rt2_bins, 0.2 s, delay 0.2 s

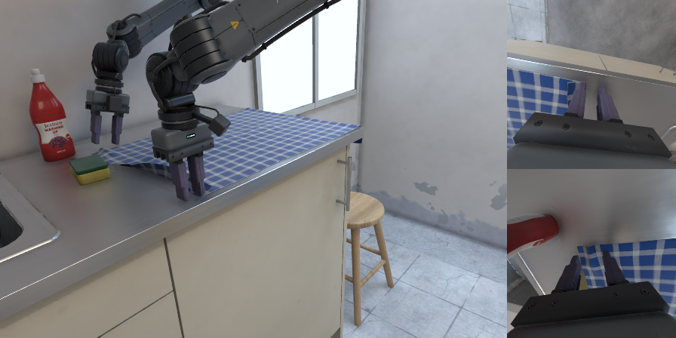R 482 -3 945, 21 20 -96, -70 -66 -29, 42. L 216 310 927, 0 0 -100, 72 70 0, 24. Base. Camera 94 903 1203, 1 -93 -38, -100 2 -7

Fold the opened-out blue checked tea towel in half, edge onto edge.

0 127 127 138 126 130 128 142 134 133 136 128 128 128 168 128 128 128
